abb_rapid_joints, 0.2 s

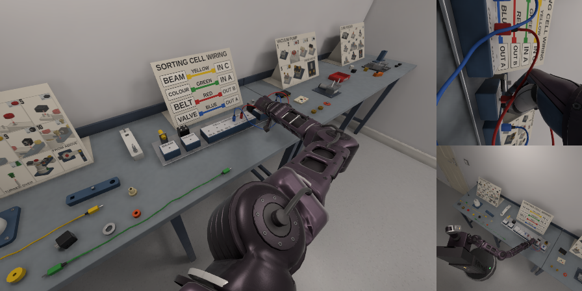R joints 112 124 -117 66 46 -7 -11, 145 -815 63, -5 -78 -62, 90 -31 31, 0, tips 3 34 102, 13 51 107, 5 38 53, -8 36 48, -18 35 43. Torso joints 571. Base. Head -68 44. Camera 81 -76 496, 27 -67 -69, -93 -38 0
MoveAbsJ [111.7,123.7,-117.0,65.9,45.9,-6.7,-11.4], vmax, fine, tool0;
g_MoveTo 0.0;
Set_thumb [2.9,34.4,102.5];
Set_index [12.8,50.8,107.2];
Set_middle [5.4,38.1,52.9];
Set_ring [-8.1,36.0,47.6];
Set_little [-18.3,34.7,43.0];
Set_torso [570.8];
Set_base [0.0,0.0,0.0];
Set_head [-68.0,44.0];

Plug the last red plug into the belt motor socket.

MoveAbsJ [110.7,123.0,-118.4,64.0,47.1,-5.8,-11.0], vmax, fine, tool0;
Set_thumb [15.3,61.0,89.2];
Set_index [20.6,14.4,88.1];
Set_middle [5.4,37.6,53.0];
Set_ring [-8.2,36.1,47.5];
Set_little [-18.0,34.8,42.9];
